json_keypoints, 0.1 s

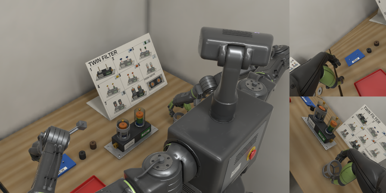R 358 -292 891, 0 0 -100, 93 36 0, 54, tips 15 12 125, 24 81 126, 6 80 126, -10 40 66, -21 39 60. L 443 315 1024, 0 0 -100, -100 1 0, 35, tips 15 -22 124, 24 -72 125, 7 -72 126, -10 -40 66, -21 -39 60. Base. Camera -261 610 1862, 53 -57 -62, -73 -69 1
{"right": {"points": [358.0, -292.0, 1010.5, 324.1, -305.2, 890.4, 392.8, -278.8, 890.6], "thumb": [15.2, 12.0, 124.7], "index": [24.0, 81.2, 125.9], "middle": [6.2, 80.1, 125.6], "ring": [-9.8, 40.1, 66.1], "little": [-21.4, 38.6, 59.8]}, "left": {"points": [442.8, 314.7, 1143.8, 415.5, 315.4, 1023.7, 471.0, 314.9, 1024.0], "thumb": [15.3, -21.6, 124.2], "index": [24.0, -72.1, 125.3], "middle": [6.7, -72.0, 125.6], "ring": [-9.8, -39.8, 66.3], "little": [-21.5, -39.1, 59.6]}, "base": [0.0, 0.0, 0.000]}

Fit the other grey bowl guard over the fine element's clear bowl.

{"right": {"points": [358.7, -292.1, 1006.0, 332.6, -302.4, 885.9, 386.1, -281.8, 886.1], "thumb": [15.1, 13.9, 124.2], "index": [24.0, 79.3, 125.9], "middle": [6.3, 76.7, 125.1], "little": [-21.1, 38.6, 59.9]}, "left": {"points": [442.6, 314.7, 1143.9, 415.3, 315.3, 1023.8, 470.9, 314.9, 1024.0], "thumb": [15.5, -21.2, 124.2], "index": [23.9, -72.3, 124.9], "ring": [-9.8, -39.8, 66.5], "little": [-21.0, -39.3, 58.9]}, "base": [0.0, -0.1, 0.000]}
